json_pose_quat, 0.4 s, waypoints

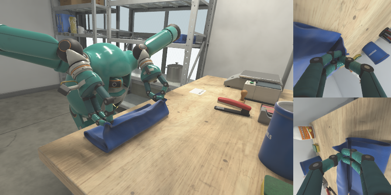R 522 -411 976, 70 0 -71, -71 0 -70, 0, tips 0 -6 142, 12 7 144, -12 7 145. L 531 -149 977, 69 -26 -67, 70 46 54, 0, tips 0 2 141, 12 -9 146, -12 0 143. Camera 830 -675 1191, -54 77 -34, 80 59 7
{"right": {"position": [0.522, -0.411, 0.976], "rotation": [0.267, -0.654, 0.654, -0.269], "gripper": 0.000, "thumb": [0.000, -0.006, 0.142], "index": [0.012, 0.007, 0.144], "middle": [-0.012, 0.007, 0.145]}, "left": {"position": [0.531, -0.149, 0.977], "rotation": [0.393, 0.509, 0.760, 0.094], "gripper": 0.000, "thumb": [0.000, 0.002, 0.141], "index": [0.012, -0.009, 0.146], "middle": [-0.012, 0.000, 0.143]}}

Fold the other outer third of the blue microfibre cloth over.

{"right": {"position": [0.509, -0.411, 0.965], "rotation": [0.310, -0.635, 0.637, -0.309], "thumb": [0.000, 0.015, 0.130], "index": [0.012, -0.009, 0.136], "middle": [-0.012, -0.011, 0.136]}, "left": {"position": [0.517, -0.149, 0.966], "rotation": [0.436, 0.506, 0.735, 0.119], "thumb": [0.000, -0.016, 0.130], "index": [0.012, 0.011, 0.135], "middle": [-0.012, 0.012, 0.136]}}
